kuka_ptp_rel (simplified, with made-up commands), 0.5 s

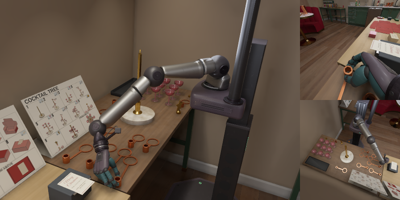R joints -46 95 24 32 29 60 -61, 296 593 24, -56 -11 -82, -20 98 0, 24, tips 15 26 124, 24 65 125, 6 65 125, -10 40 62, -21 40 56. Torso joints 753. Base. Camera -151 1326 775, 37 -84 -41, -90 -42 6

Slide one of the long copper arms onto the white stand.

PTP_REL {A1 0.32, A2 -1.22, A3 0.05, A4 1.46, A5 0.01, A6 -0.29, A7 0.09}
GRIP(9.0)
SET_ring({ring_x 0.2, ring_y 0.8, ring_z -3.9})
SET_little({little_x 0.2, little_y 0.6, little_z -3.3})
